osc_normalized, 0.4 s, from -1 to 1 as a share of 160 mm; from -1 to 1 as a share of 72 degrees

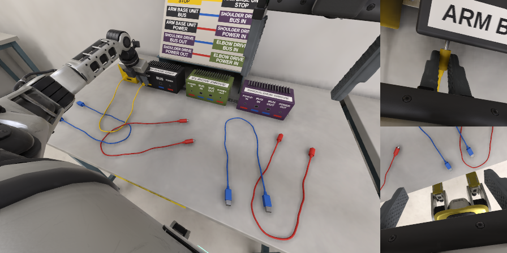R 341 10 318, 0 0 -100, 0 -100 0, 110. L 530 530 48, 32 4 -95, 13 -99 0, 14. Base. Head 30 49. Camera 107 39 426, 57 33 -75, 50 -87 0

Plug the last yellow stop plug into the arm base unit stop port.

[0.000, 0.000, 0.000, 0.000, 0.000, 0.000, -1.00, 0.099, 0.010, 0.003, 0.000, 0.000, 0.000, 1.00, -0.002, -0.001, 0.001, 0.000, 0.000]
